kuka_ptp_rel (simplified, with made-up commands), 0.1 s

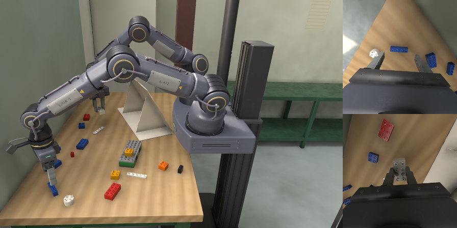R joints -25 65 -46 78 28 50 33, 567 -195 892, 0 0 -100, -77 -64 0, 30. L joints 7 65 -14 52 -8 59 29, 633 322 877, 0 0 -100, 60 -80 0, 85. Torso joints 591. Base. Camera 272 997 1439, -7 -90 -43, -100 6 4

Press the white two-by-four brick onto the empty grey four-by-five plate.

R: PTP_REL {A1 -2.41, A2 0.98, A3 -1.01, A4 0.03, A5 1.43, A6 0.67, A7 3.16}
R: GRIP(0.0)
